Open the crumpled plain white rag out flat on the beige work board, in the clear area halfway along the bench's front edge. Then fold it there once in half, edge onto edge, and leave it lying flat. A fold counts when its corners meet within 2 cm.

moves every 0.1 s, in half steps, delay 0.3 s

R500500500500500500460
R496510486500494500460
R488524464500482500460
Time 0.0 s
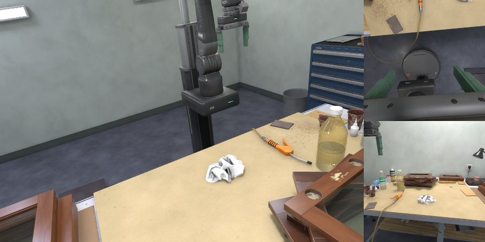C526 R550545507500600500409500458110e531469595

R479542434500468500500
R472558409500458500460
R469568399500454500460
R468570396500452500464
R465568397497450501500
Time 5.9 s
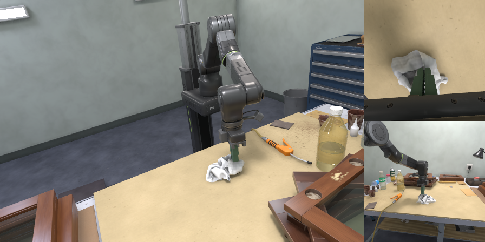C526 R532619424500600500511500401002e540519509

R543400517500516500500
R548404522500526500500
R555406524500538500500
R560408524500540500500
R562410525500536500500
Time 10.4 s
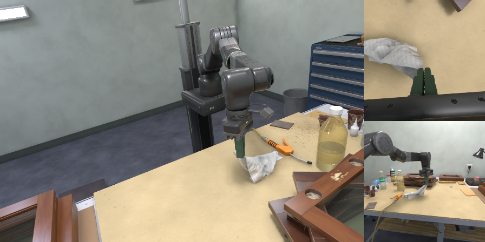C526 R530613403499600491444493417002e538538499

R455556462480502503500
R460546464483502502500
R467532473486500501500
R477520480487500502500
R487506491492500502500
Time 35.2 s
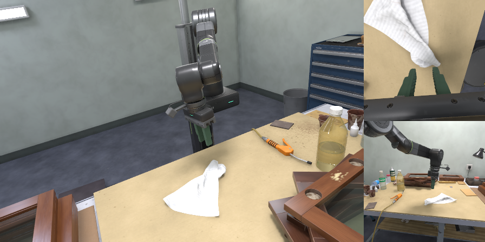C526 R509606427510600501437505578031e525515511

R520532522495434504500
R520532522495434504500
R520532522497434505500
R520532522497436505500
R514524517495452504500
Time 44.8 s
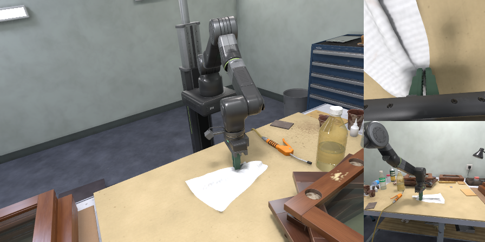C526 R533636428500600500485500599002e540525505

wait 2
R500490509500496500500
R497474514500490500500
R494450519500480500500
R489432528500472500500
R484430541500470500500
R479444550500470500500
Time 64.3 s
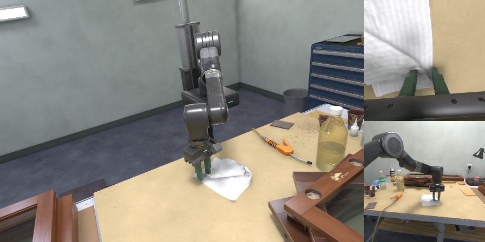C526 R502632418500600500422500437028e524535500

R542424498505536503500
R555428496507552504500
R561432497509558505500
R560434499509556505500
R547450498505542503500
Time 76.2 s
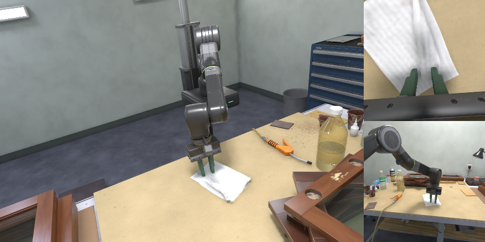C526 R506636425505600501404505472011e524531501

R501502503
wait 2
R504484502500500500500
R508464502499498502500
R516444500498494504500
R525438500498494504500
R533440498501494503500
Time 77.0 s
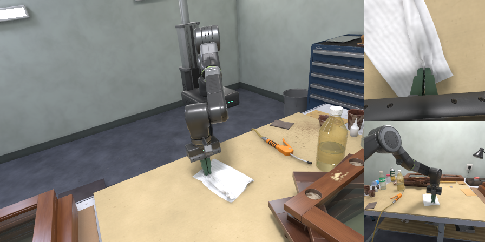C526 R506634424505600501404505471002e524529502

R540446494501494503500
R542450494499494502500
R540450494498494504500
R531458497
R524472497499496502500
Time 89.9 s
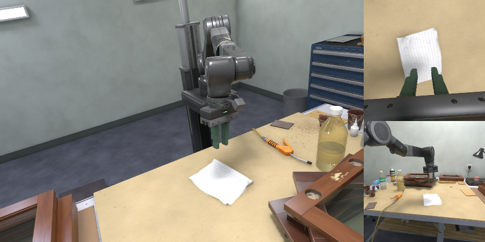C526 R519594413491599494417489445026e535519508

R501488510
hold
hold
R500484509500500500540
R498470517500500500540
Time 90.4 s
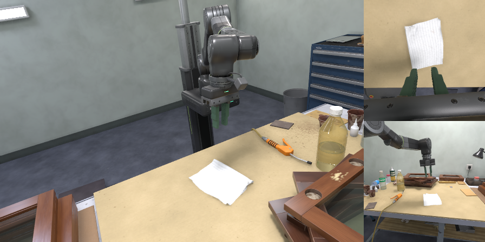C526 R520586418490599497418490444026e536514511

R496460520499500502540
R497466519500500500540
R499478513500500500540
R499492506500500500540
R501498503500500500539
hold
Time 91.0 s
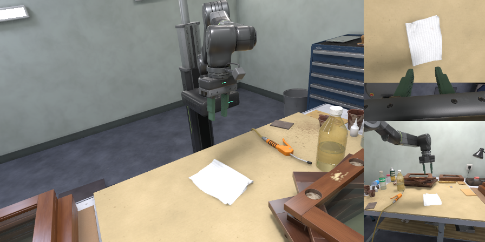C526 R519579422490599497418490444062e535509515

hold
hold
hold
hold
hold
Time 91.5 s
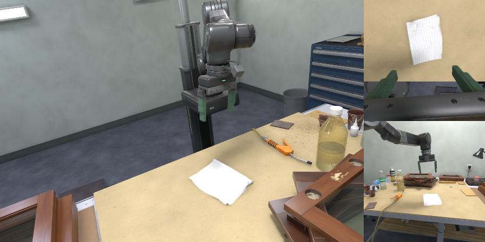C526 R519579422489599497418490444105e535509515

hold
hold
hold
hold
hold
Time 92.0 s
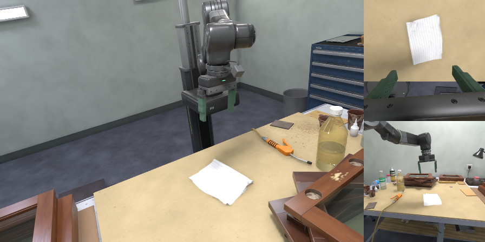C526 R519579422489599497418490444105e535509515

done
